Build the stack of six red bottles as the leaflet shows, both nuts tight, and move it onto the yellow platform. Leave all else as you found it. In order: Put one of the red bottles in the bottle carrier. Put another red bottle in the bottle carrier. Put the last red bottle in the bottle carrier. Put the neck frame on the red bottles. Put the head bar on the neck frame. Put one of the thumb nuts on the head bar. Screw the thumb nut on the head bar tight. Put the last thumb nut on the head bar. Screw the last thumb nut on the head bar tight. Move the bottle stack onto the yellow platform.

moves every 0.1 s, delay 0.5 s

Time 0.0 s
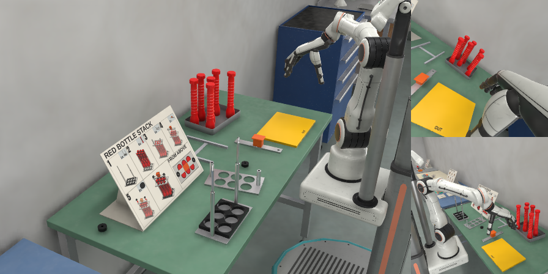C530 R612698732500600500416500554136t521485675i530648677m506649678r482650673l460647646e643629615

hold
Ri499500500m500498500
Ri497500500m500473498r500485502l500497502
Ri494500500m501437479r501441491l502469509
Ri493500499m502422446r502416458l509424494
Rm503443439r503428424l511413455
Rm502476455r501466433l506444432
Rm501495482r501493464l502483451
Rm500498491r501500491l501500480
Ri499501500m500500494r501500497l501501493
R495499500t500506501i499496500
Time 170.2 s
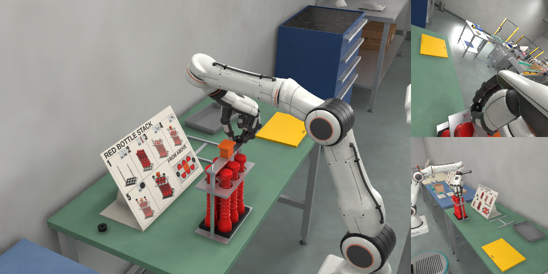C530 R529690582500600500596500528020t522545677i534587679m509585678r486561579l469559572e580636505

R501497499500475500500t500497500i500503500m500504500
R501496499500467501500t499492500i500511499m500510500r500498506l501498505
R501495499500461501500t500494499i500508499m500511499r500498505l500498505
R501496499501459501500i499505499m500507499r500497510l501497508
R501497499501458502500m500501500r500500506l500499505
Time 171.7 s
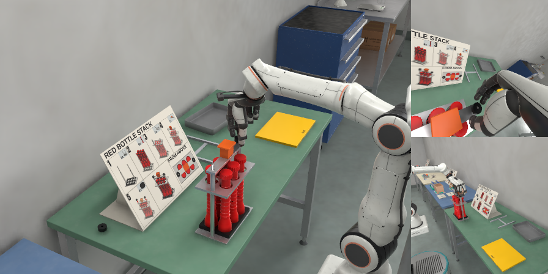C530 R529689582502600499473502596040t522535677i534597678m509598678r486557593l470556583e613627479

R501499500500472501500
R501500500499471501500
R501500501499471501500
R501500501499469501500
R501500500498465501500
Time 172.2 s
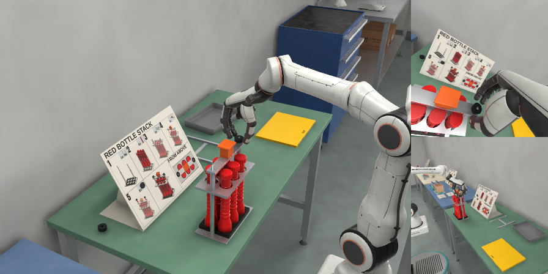C530 R529689582501600500426501568040t522536676i534597678m509598678r486557594l469555584e613627477

R500500500498463500500
R500500501498460500500
R501500500498459500500
R501502500498459499500
R500503500498461499500
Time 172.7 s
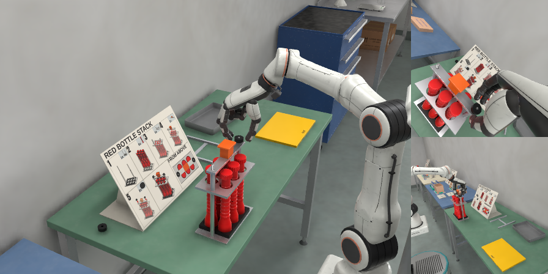C530 R529689582501600501403500523040t522536676i534597678m509598678r486557594l469555584e608627486

R499503500498467499500
R500502499498477499500
R500501499498488498500
hold
hold
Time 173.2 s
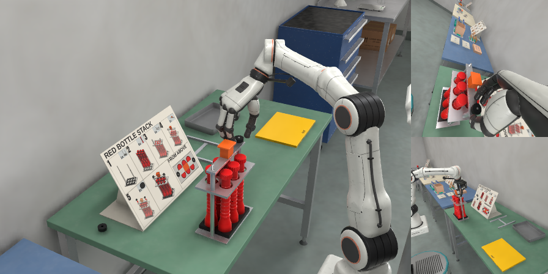C530 R529689582499600502417500444040t522536676i534597678m509598678r486557594l469555584e598632508

hold
R502499498500501500500t500502500i500496500m500497500
R502499498500503500500t500508500i500491500m500491500
R502498499500504500500t499511500i500488500m500488500
R502499500500504500500t499510500i500492500m500489500
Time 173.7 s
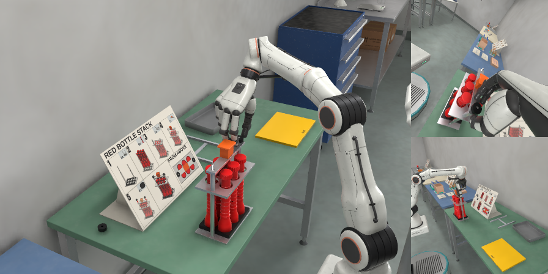C530 R529690582500600500437500423040t522536676i534597678m509598678r486557594l469555584e592638519

R501499499500508500500t500497500i500494500m500495500
R501500499500515500500t501505498i499497499m500497498
R501500499500523500500t502518495i498493497m499492496r500501497l501501497
R502500500501529501500t503530491i498489496m499488494r500500496l501501496
R501499499501536501500t503531490i498487496m499486494r500500496
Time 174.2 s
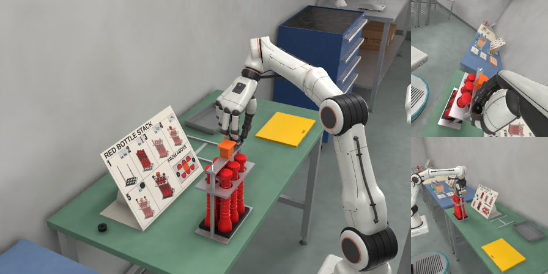C530 R529690582501600500434500425027t522541677i534589678m509590678r486557594l469555584e592637518

R501499499502540501500i498486495m500485493r500500496l501501496
R501499499502541501500m500484493r500500496
R501499499502540501500r500501496l501501497
R502499499502537500500t503530490r500501496l500501497
R502499499502534500500
